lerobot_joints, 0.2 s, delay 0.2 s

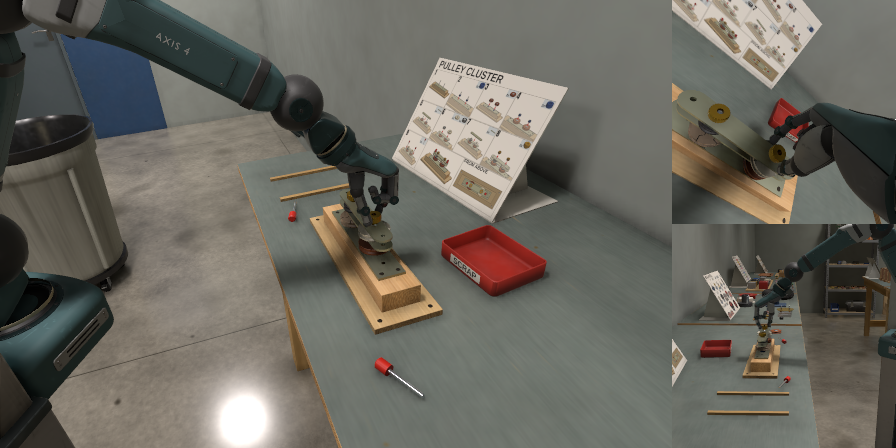R joints 64 19 106 18 0, 323 -507 135, 0 0 -100, 43 -90 0, 7, tips -1 31 124, 31 62 126, 7 45 71. Torso joints 580. Base. Camera -323 -593 505, 84 20 -51, 19 -98 -7
{"j1.pos": 64.1, "j2.pos": 18.7, "j3.pos": 105.9, "j4.pos": 18.4, "j5.pos": 0.2, "grip.pos": 7, "thumb_x.pos": -1.3, "thumb_y.pos": 31.5, "thumb_z.pos": 124.2, "index_x.pos": 30.9, "index_y.pos": 61.6, "index_z.pos": 125.8, "middle_x.pos": 7.0, "middle_y.pos": 44.7, "middle_z.pos": 70.5, "t1.pos": 579.8, "forward.pos": 0.0, "left.pos": 0.0, "turn_left.pos": 0.0}

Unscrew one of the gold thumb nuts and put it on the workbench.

{"j1.pos": 64.1, "j2.pos": 18.7, "j3.pos": 105.8, "j4.pos": 18.4, "j5.pos": 0.2, "grip.pos": 15, "thumb_x.pos": 15.3, "thumb_y.pos": 27.8, "thumb_z.pos": 123.4, "index_x.pos": 15.5, "index_y.pos": 65.3, "index_z.pos": 124.8, "middle_x.pos": 6.9, "middle_y.pos": 44.7, "middle_z.pos": 70.7, "t1.pos": 579.8, "forward.pos": 0.0, "left.pos": 0.0, "turn_left.pos": 0.0}
